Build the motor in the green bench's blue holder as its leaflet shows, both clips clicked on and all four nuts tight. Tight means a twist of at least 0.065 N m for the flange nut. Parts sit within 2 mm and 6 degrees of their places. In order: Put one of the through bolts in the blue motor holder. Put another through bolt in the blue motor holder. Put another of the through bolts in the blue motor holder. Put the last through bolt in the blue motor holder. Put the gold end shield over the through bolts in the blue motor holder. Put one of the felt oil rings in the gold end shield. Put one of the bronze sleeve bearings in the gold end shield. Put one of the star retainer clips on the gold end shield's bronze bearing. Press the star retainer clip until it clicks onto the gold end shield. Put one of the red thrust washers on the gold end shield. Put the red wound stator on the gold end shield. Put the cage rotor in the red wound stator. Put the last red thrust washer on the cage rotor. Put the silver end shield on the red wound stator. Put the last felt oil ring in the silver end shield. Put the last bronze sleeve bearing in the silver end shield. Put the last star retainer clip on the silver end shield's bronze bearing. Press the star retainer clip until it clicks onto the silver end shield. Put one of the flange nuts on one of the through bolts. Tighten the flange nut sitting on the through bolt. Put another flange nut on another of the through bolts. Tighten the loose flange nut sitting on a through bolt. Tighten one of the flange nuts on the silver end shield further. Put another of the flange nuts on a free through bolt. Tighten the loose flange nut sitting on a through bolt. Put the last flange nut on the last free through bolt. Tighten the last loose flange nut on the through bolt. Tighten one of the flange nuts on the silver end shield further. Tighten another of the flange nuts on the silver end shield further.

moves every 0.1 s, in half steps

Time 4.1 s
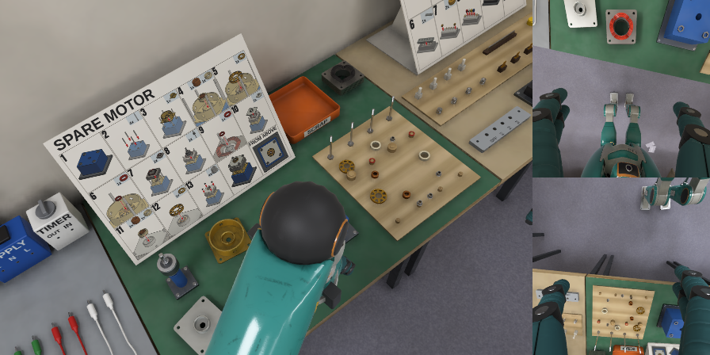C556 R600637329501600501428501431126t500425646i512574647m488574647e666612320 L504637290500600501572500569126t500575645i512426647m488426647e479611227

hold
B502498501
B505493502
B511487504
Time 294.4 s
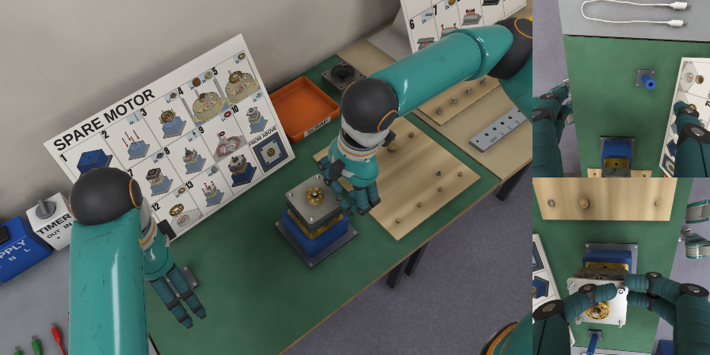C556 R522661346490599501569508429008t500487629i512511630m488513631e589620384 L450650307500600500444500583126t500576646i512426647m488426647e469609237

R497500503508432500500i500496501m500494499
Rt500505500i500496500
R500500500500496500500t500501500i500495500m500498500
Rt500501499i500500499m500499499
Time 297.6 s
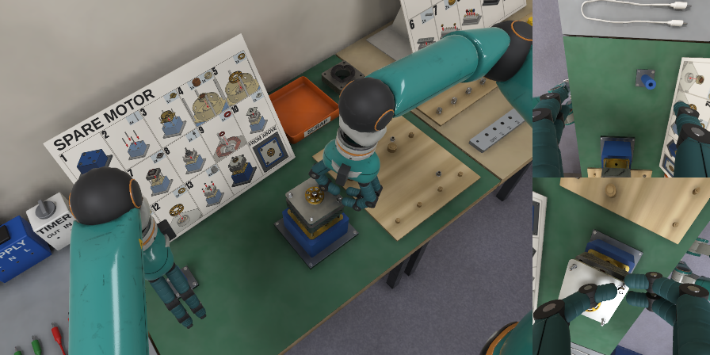C556 R521662347490599501588509453008t500487629i512512630m488513631e588621384 L450651308500600500444500583126t500576646i512426647m488426647e469609237

R500498500501496501500
R500498500503490500500t500505500i500496500m500496500
Ri500495500m500495500
R500500500500498500500t500505500m500495500
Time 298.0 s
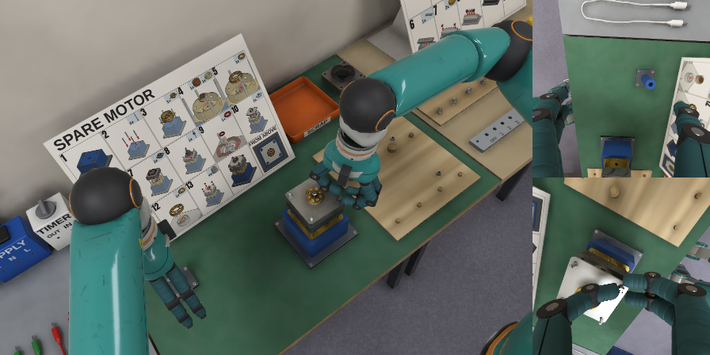C556 R521661347490599502590510457002t500490629i512509630m488510631e588621384 L450650307500600500444500583126t500576646i512426647m488426647e469609237

Rt500499500i500495500m500495500
Rt500501498i500500499m500498498
Rt500503497i500499499m500497497
R500500500500508500500t500506496i500499498m500497497
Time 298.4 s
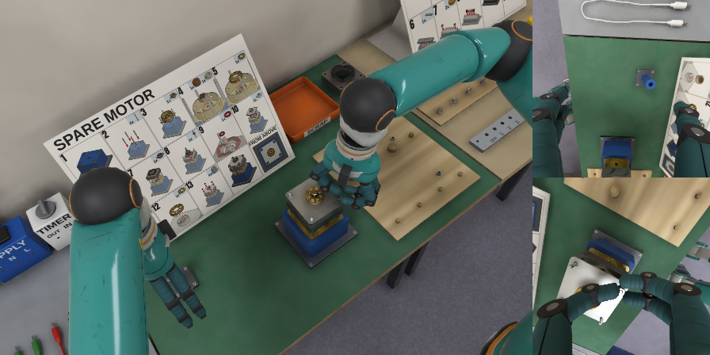C556 R521661347490599502590510457001t500490629i512506630m488509631e588621384 L450650308500600500444500583126t500576646i512426647m488426647e469609237

R501500499496548502500
R504500496490592502500t500505497i500498499m500495497e504488498
R504500496487612502500
R503500494487616502500m500494497
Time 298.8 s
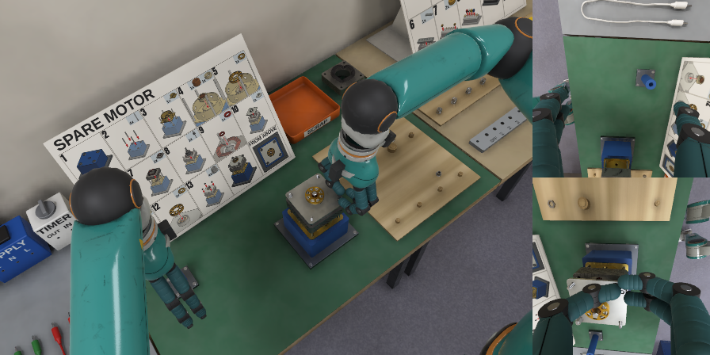C556 R522662346490599502552507415000t500491629i512504628m488510631e589619384 L450651307500600500444500583126t500576646i512426647m488426647e469610237

R501500493487618502500e503484497
R500500494487618502500
R500500494487618502500
R497500495487618502500
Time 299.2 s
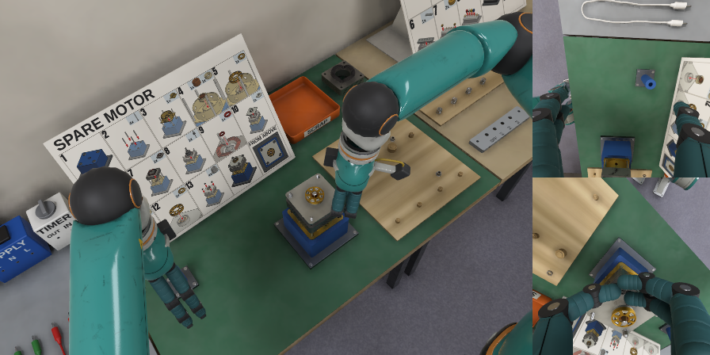C556 R522662345490599502468499405000t500491629i512504628m488510631e589617384 L450650307500600500444500583126t500576646i512426647m488426647e469609237

R497500495487616502500e497486495
R496500496490600502500t500503498m500495497
R499500499497522500500t500501500m500498499
R503500503507436498500t500499500i500501500m500501500e503504503
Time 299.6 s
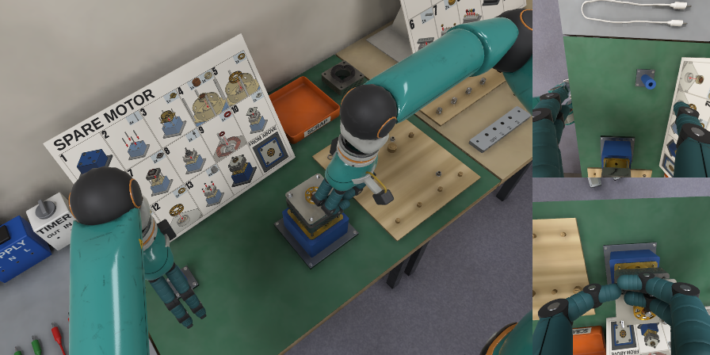C556 R521662344490599502421493439000t500491629i512504628m488510632e589615383 L450650307500600500444500583126t500576646i512426647m488426647e469609237

R504500504510394498500t500498500i500502500m500502500
R503500505513386498500t500496500i500504500m500504500
R502500507513384498500m500502500e502512504
R500500506513384498500i500504501
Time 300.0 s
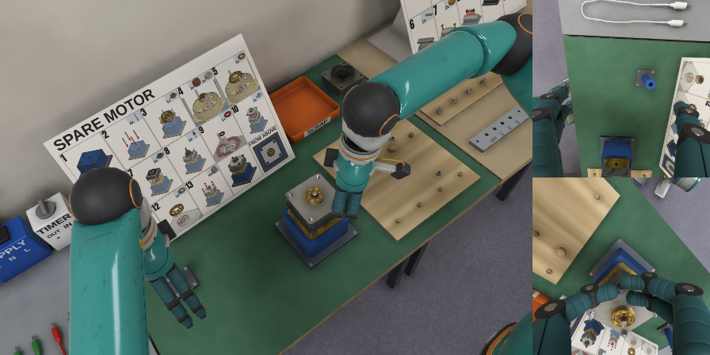C556 R522662345490599502492501400005t500488629i512507628m488513632e589617384 L450650307500600500444500583126t500576646i512426647m488426647e469609237

R499500507513386498500i500504501
R497502506513386498500i500504501m500499499e499510501
R496500504511384497500i500503501
R496498504511392497500t500504500i500497501m500495499
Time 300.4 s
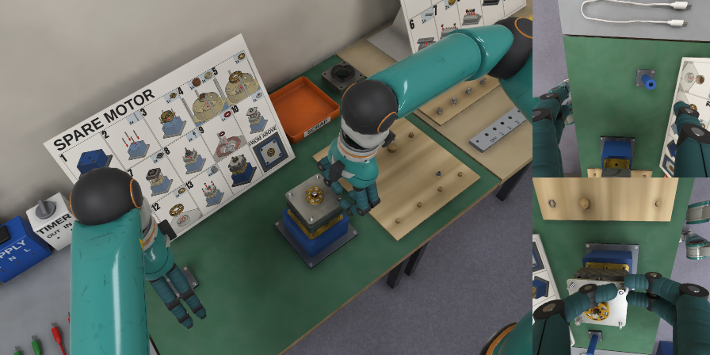C556 R522662346490599502570509429007t500487629i512511629m488513631e589620384 L450651307500600500444500583126t500576646i512426647m488426647e469610237

R497498503507434498500t500505501m500495500
R500500500503476500500i500496501m500495500
Rt500499500i500495500m500499500
R500502500t500501499i500500499m500498499
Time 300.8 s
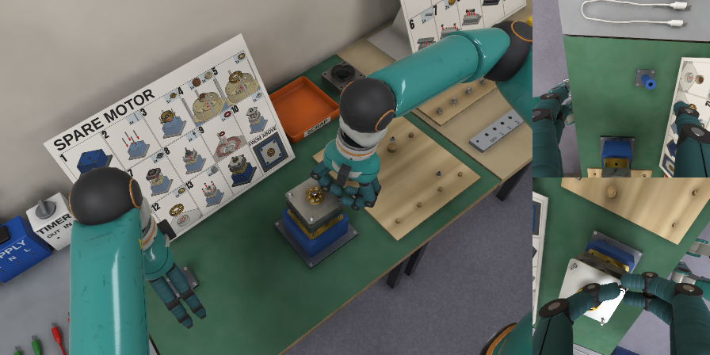C556 R521661347490599502588510453001t500490630i512507631m488509632e588621384 L450650307500600500444500583126t500576646i512426647m488426647e469609237

Rt500503497i500499499m500497498
Rt500505496i500499498m500496497
hold
R500500500499508501500t500505497i500498499m500495497
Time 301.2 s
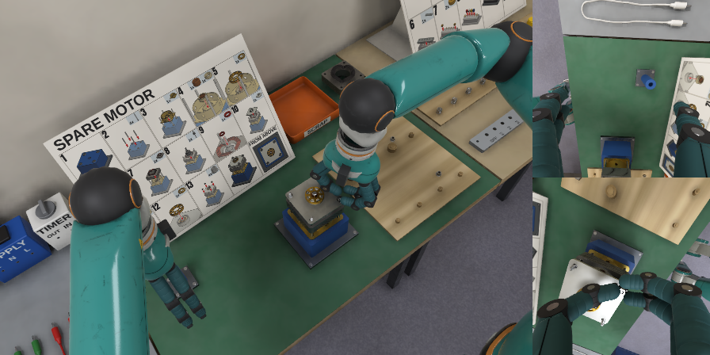C556 R521662347490599502588510453000t500490629i512506629m488510631e588621384 L450650307500600500444500583126t500576646i512426647m488426647e469609237

R501500499496548502500e507490501
R504500496490590502500
R505500494487610502500
R503500494487614502500e504486498
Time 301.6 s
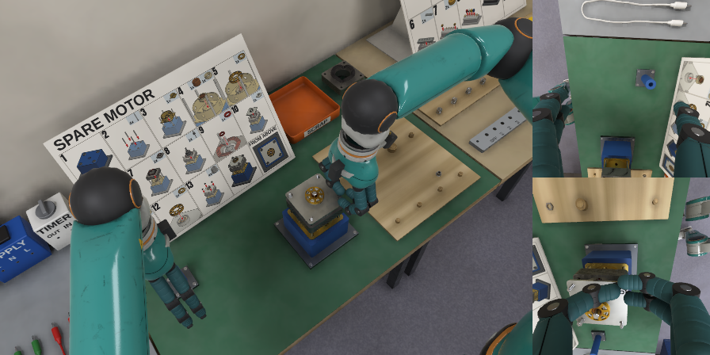C556 R522662346490599502549507413000t500491629i512504628m488510631e589619384 L450650307500600500444500583126t500576646i512426647m488426647e469609237

R500500494487614502500
R500500494487616502500
R500500494489616501500
R497500495489614501500e498486496
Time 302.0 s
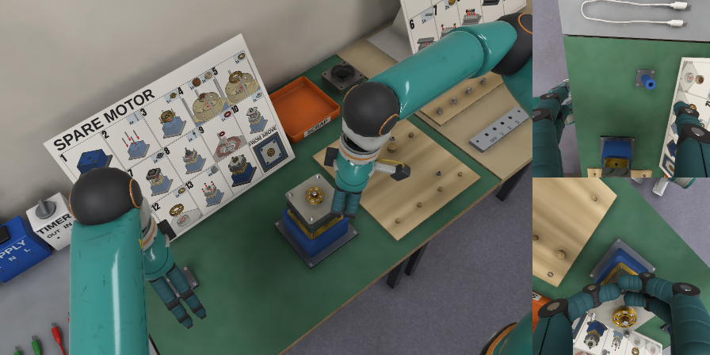C556 R522662345490599502466499406000t500491629i512504628m488510631e589617384 L450650307500600500444500583126t500576646i512426647m488426647e469609237

R497500495487614502500
R496500496490600502500t500503498m500495497
R499500499499520501500t500501500m500498499e503494500
R503500503506434500500t500499500i500501500m500501500
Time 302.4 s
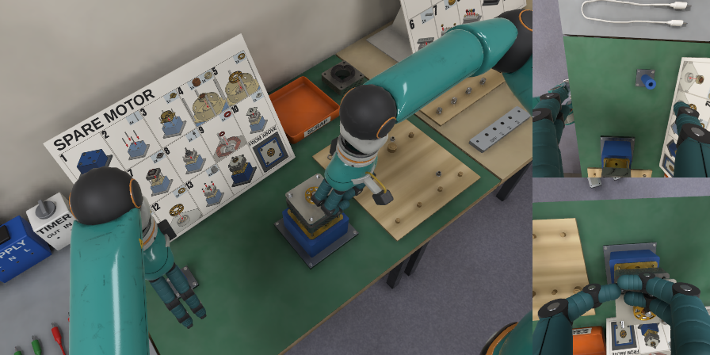C556 R521662344490599502421493439000t500491629i512504628m488510631e589615383 L450650307500600500444500583126t500576646i512426647m488426647e469609237

R504500504510394498500t500497500i500502500m500502500
R503502505513386498500t500496500i500504500m500504500
R500500506513384498500m500502500e500510503
R500500506513384498500i500505501
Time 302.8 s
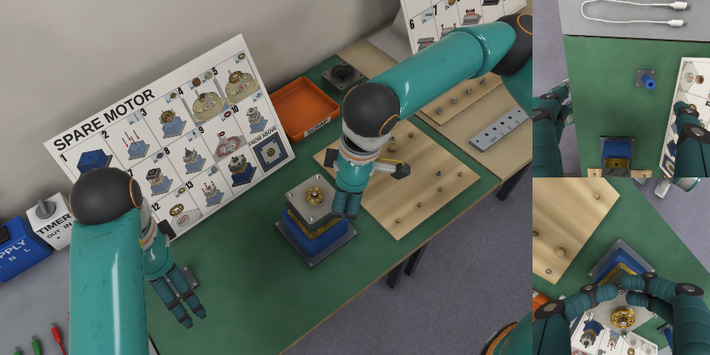C556 R522662345490599502492501400005t500487629i512507628m488513631e589618384 L450650308500600500444500583126t500576646i512426647m488426647e469609237

R500500506513386498500
R497500506513386498500i500503501m500500499e499510501
R495498506513386498500i500502501
R496500504511394497500
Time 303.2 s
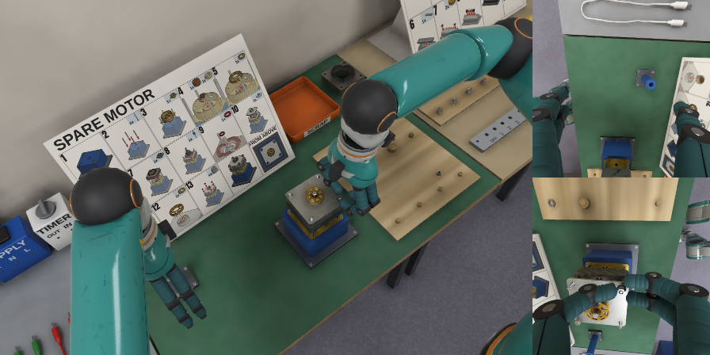C556 R522662346490599502570509429008t500487629i512511629m488513631e589620384 L450651307500600500444500583126t500576646i512426647m488426647e469610237

R499500501507432498500i500501501
hold
hold
R500500500500500500500
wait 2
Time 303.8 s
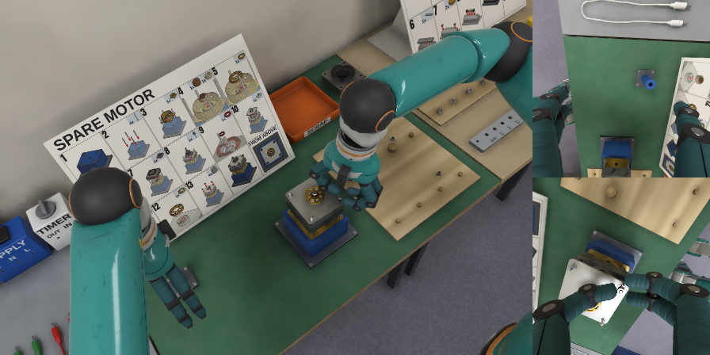C556 R521662347490599502588510453008t500487629i512512630m488513630e588621384 L450650307500600500444500583126t500576646i512426647m488426647e469609237

R500500500500502500500
R499500501t500504500i500496500m500496500
R499500501500502500500t500505500i500495500m500495500
hold
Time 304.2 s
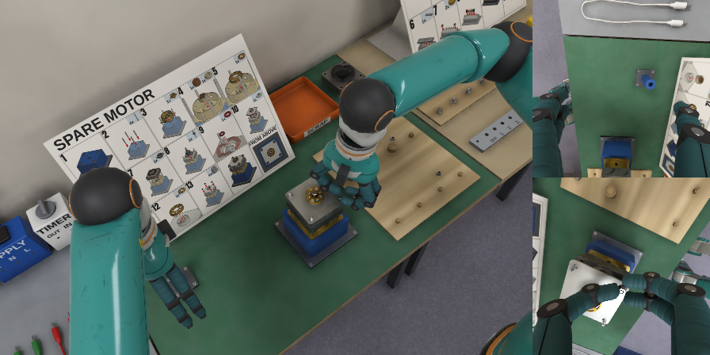C556 R521662347490599502587510452002t500490629i512508630m488510631e588621384 L450650307500600500444500583126t500576646i512426647m488426647e469609237

Rt500504500i500495500m500495500
Rt500500499i500500499m500499499
Rt500502498i500499499m500497498
Rt500504496i500499498m500496496
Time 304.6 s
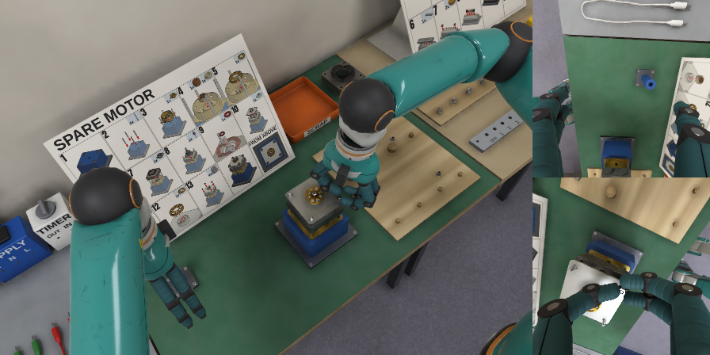C556 R521662347490599502587510452001t500490630i512506630m488510631e588621384 L450650307500600500444500583126t500576646i512426647m488426647e469609237

Rm500496497
R501500499499508501500t500505497i500497499m500495497
R503500497496546502500i500498500e507490501
R504500498490590502500
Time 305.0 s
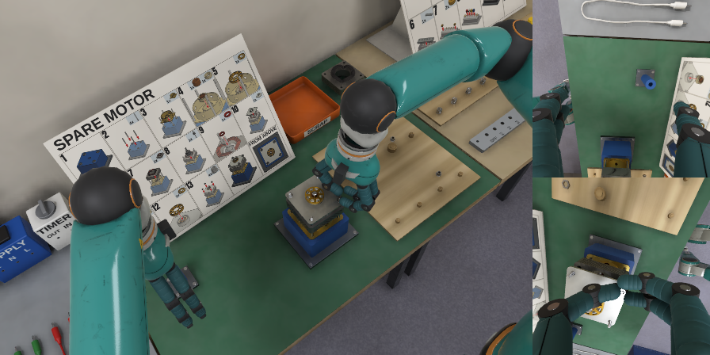C556 R522662346489599502573509432000t500491629i512504629m488510631e589620384 L450650308500600500444500583126t500576646i512426647m488426647e469609237

R504500496487610502500m500494497
R503500494487614502500m500493497e503484497
R501500493489614501500
R501500493487614502500
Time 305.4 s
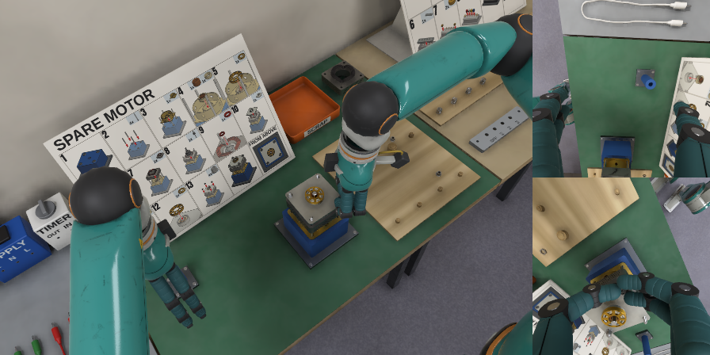C556 R522662345490599502497502400000t500491629i512504629m488510631e589618384 L450650307500600500444500583126t500576646i512426647m488426647e469609237

R498500493487614502500
R497500495487614502500e500488497
R496500496487614502500
R496500496490598502500t500503499m500494497
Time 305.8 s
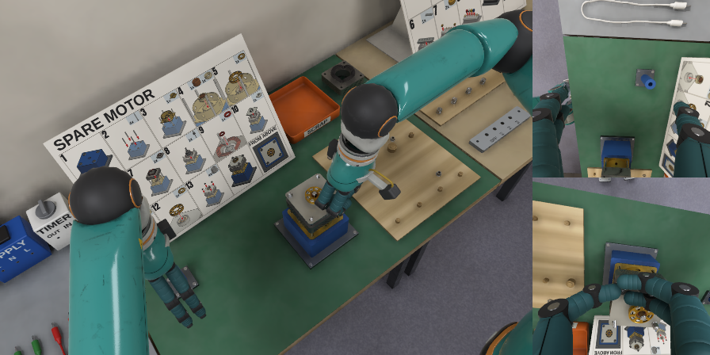C556 R521662344490599502424493435000t500491629i512504629m488510632e589616383 L450650307500600500444500583126t500576646i512426647m488426647e469609237

R499500499497520500500t500501500m500498499e500492497
R503500503507434498500t500499500i500501500m500501500
R504500504510394498500t500498500i500502500m500503500
R503500505513386498500t500496500i500504500m500504500
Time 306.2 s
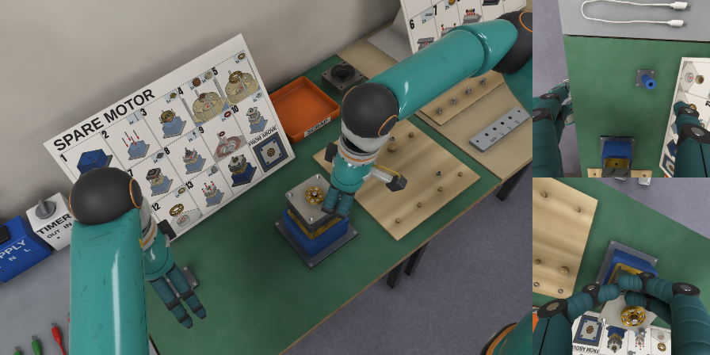C556 R522662345490599502460497408001t500490629i512505629m488511632e589616384 L450650307500600500444500583126t500576646i512426647m488426647e469609237

R502500507513384498500m500503500e502512504
R500502506513384498500i500505501
R499500507513386498500i500504501m500500499
R497500506513386498500i500504501m500499499e499508501
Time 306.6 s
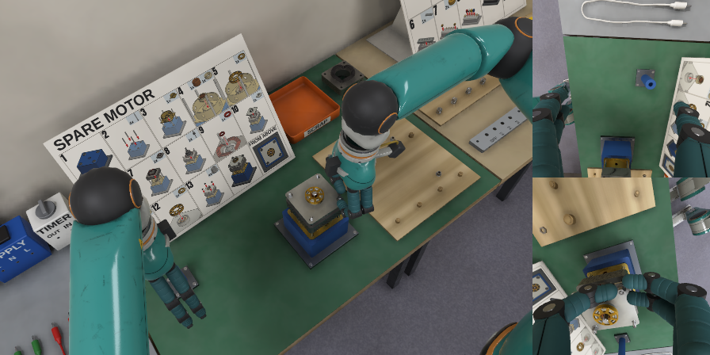C556 R522662346490599502544506410007t500487629i512510629m488513631e589619384 L450650307500600500444500583126t500576646i512426647m488426647e469609237

R496500504513384498500
R496500504510392498500t500505500i500497501m500495499
R497500503507434498500m500495500
R499500501503476500500t500505500i500496501m500495500
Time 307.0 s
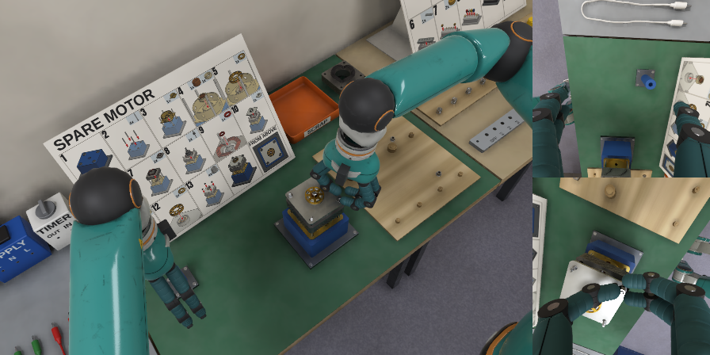C556 R521662347490599502587510453001t500490630i512508631m488510631e588621384 L450651308500600500444500583126t500576646i512426647m488426647e469609237

Rt500499500i500495500m500499500
Rt500501498i500500499m500498498
Rt500503497i500499498m500497497
R501500499500508500500t500505497i500499498m500496497
R503500497496548502500e501492499
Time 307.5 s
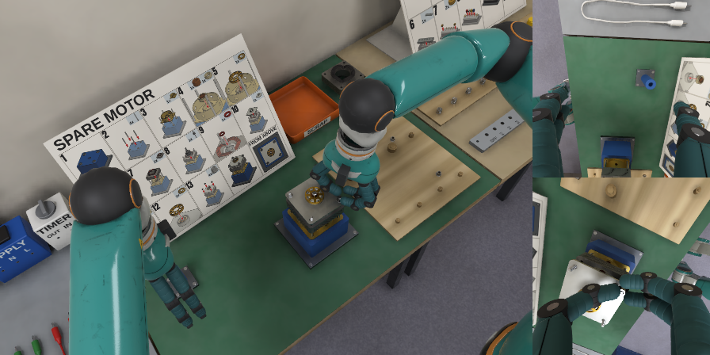C556 R521662347490599502587510451000t500490629i512506629m488510631e588621384 L450650308500600500444500583126t500576646i512426647m488426647e469609237

R504500496490590502500i500498499
R504500496487610502500m500494498e504486498
R503500494487614502500
R501500493487616502500m500494497
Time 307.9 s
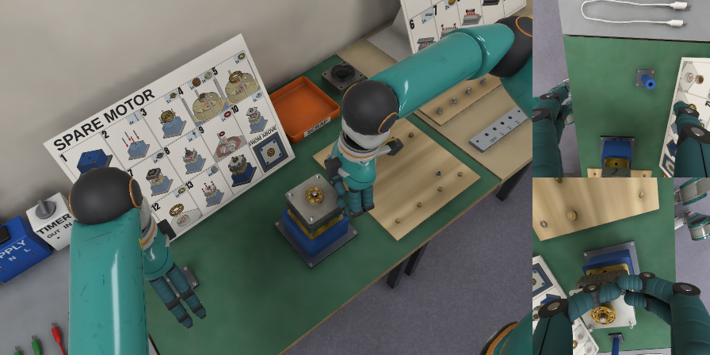C556 R522662346489599502530505405000t500491629i512504628m488510631e589619384 L450650308500600500444500583126t500576646i512426647m488426647e469609237

R500500494487616502500e498488496
R500500494489614501500
R497500495489614501500e498486496
R494500495487616502500
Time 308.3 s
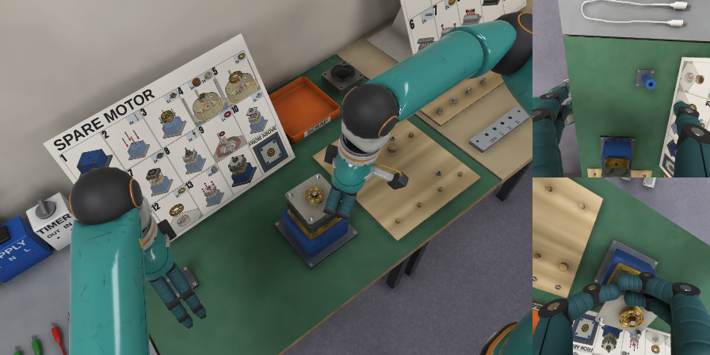C556 R522662344490599502448497415000t500491629i512504628m488510631e589616383 L450650308500600500444500583126t500576646i512426647m488426647e469609237

R496500496489600503500t500503498m500495497
R500500500497520500500t500501500m500498499e501494499
R503500503507434498500t500499500i500501500m500501500
R504500504510394498500t500497500i500502500m500502500
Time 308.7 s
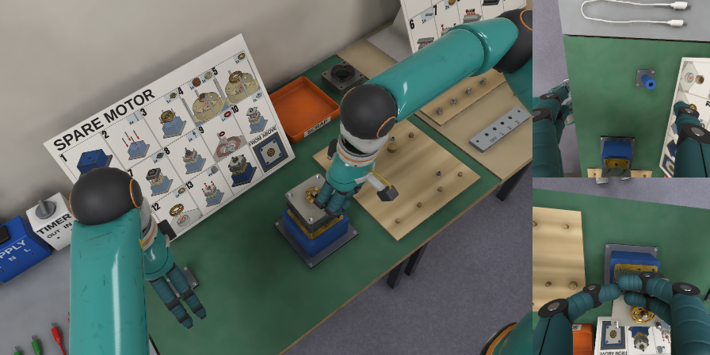C556 R522662344490599502434495425000t500491629i512504628m488510631e589615383 L450651307500600500444500583126t500576646i512426647m488426647e469609237

R503500505513386498500t500496500i500504500m500504500
R502500507513384498500m500503500e502512504
R500500506513384498500i500504501m500501500
R497500506513386498500i500504501e500510503
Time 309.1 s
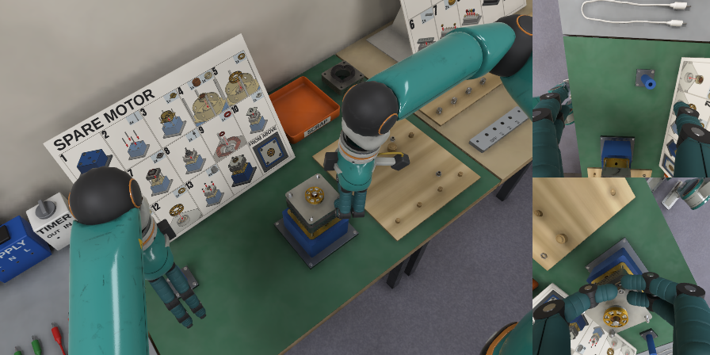C556 R522662346490599502513504401006t500487629i512508628m488513631e589618384 L450650307500600500444500583126t500576646i512426647m488426647e469609237

R497502506513386498500i500503502m500499499
R496500504511384499500i500503501
R496500504510392498500i500502501e497508500
R497500503507434498500
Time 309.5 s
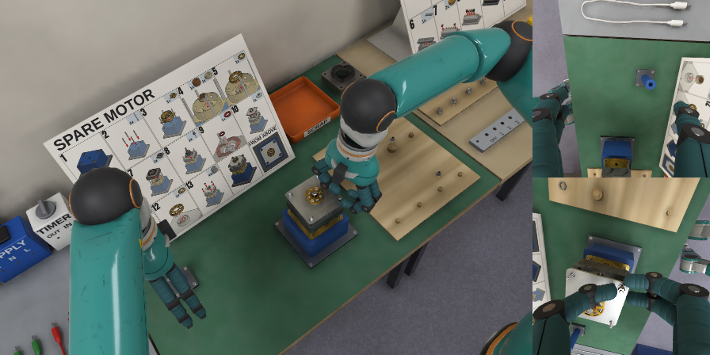C556 R521662347490599501582509444008t500487629i512512630m488513631e589621385 L450650308500600500444500583126t500576646i512426647m488426647e469609237

R500500500503476500500
hold
R500500500
hold
R500498500501498499500
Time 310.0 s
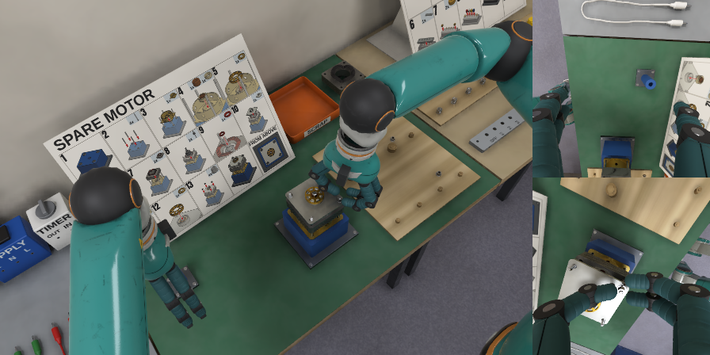C556 R521662347489599502588510453008t500487629i512512630m488513631e589621384 L450650308500600500444500583126t500576646i512426647m488426647e469609237

R501498501501494499500t500504500i500496500m500496500
Rt500505500m500495500
Ri500495500m500495500
Rt500504500i500495500m500495500
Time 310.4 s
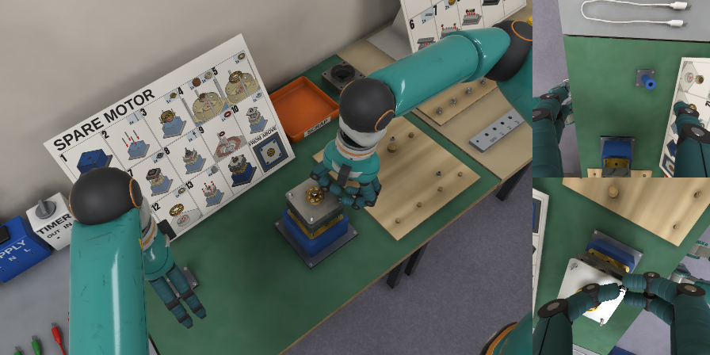C556 R521662347490599502589510456002t500490630i512509630m488510631e588621384 L450650307500600500444500583126t500576646i512426647m488426647e469609237

R500500500499508501500t500499500m500500499
R501502499496548502500t500501498i500500499m500498498
R503502497490592502500t500503497i500500499m500496497e501492499
R503500494489612501500t500505496i500499498
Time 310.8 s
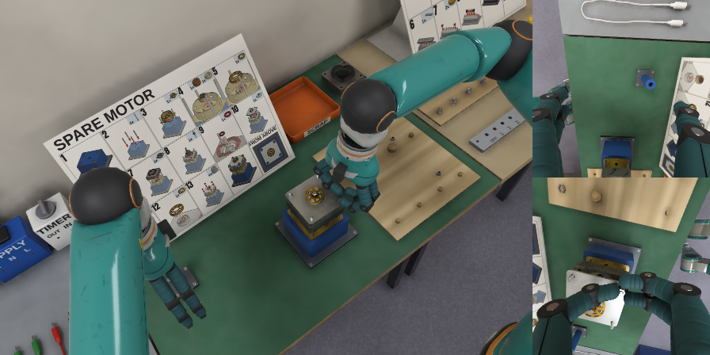C556 R522662346490599502568509427001t500490630i512506630m488510631e589620384 L450650307500600500444500583126t500576646i512426647m488426647e469609237

R503500494487616502500t500505497m500495498e503484497
R503500494487616502500t500505497m500494497
R501500493487616502500
R500500494489616501500e500488497
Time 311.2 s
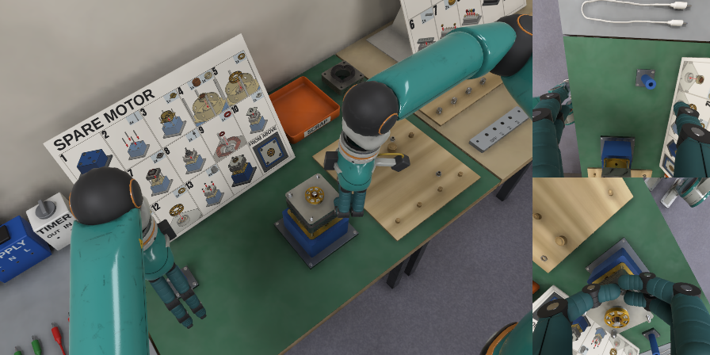C556 R522662345490599502489501401000t500490629i512505628m488510631e589618384 L450650308500600500444500583126t500576646i512426647m488426647e469609237

R497500495489616501500
R494500495489618503500
R496500496490602502500t500504498m500495497e498488496
R500500500497520500500t500501499m500498499
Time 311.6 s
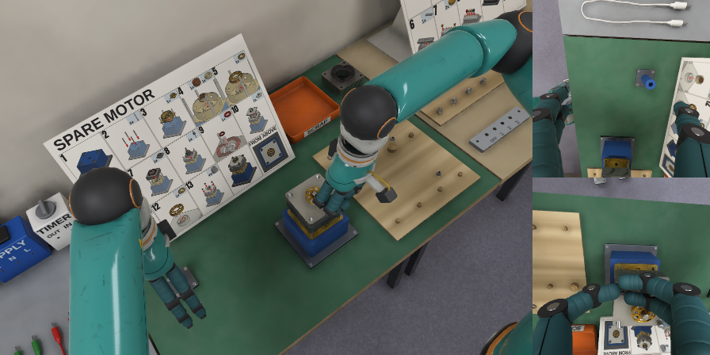C556 R521662344490599502419493442000t500491629i512505628m488510632e589615383 L450651307500600500444500583126t500576646i512426647m488426647e469609237

R503500503506434500500t500499500i500501500m500501500
R504500504510394498500t500497500i500502500m500502500e504508504
R503500505513386498500t500496500i500504500m500504500
R502500507513386498500i500504500m500503500
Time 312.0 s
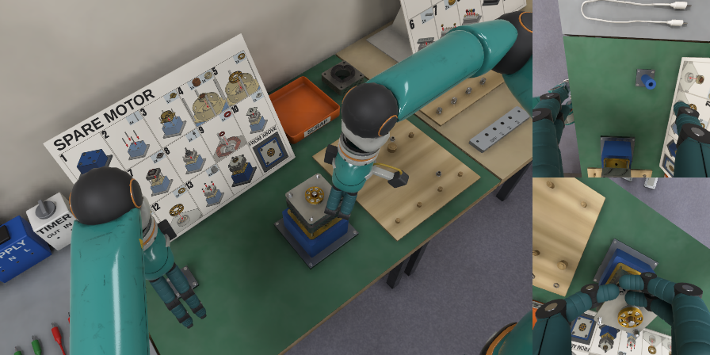C556 R522662345490599502470499405004t500488629i512507628m488512632e589617384 L450651307500600500444500583126t500576646i512426647m488426647e469609237

R500500506513386498500i500504501m500501499
R497500506513384498500i500504502e499508501
R497500506511384497500t500500501
R497500506511386497500m500499500
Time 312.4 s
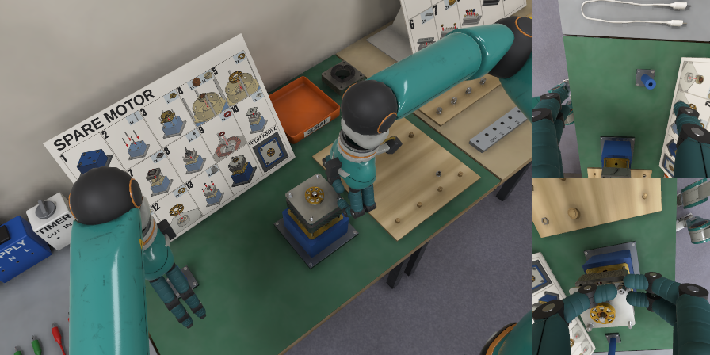C556 R522662346490599502553507415008t500487629i512511630m488513631e589619384 L450650307500600500444500583126t500576646i512426647m488426647e469609237

R496500504511394499500t500504501i500497501m500496500
R496500502507432501500t500505500i500496501m500495500
R500500500503474500500t500505500i500495501m500495500
Rt500505500i500495500m500497500e501492499
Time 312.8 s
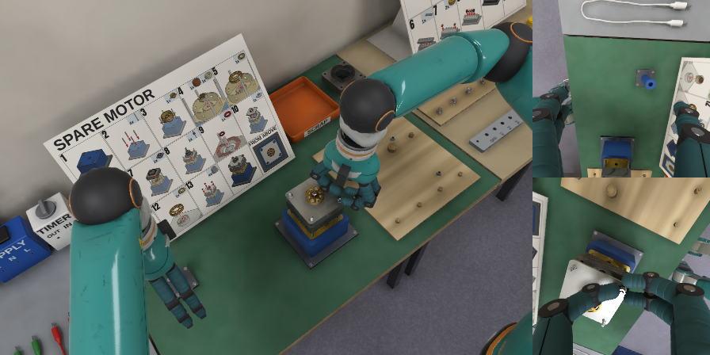C556 R521662347489599502588510453002t500490630i512508631m488510632e588622385 L450650307500600500444500583126t500576646i512426647m488426647e469609237

R500500500t500501498i500499499m500498498
Rt500502497i500499498m500496497
Rt500504496i500499498m500494496
Rm500495497
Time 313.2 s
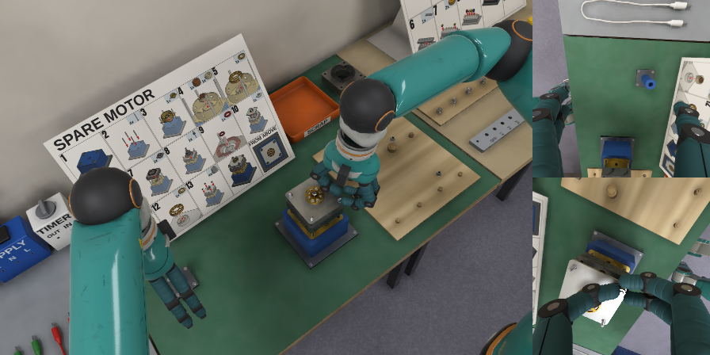C556 R521662347490599502588510453001t500490630i512506629m488510631e589621384 L450650307500600500444500583126t500576646i512426647m488426647e469609237

R500500500500508500500t500506496i500498499m500494497
R503500497494548500500
R504500496490590502500
R504500496489610503500e504486498
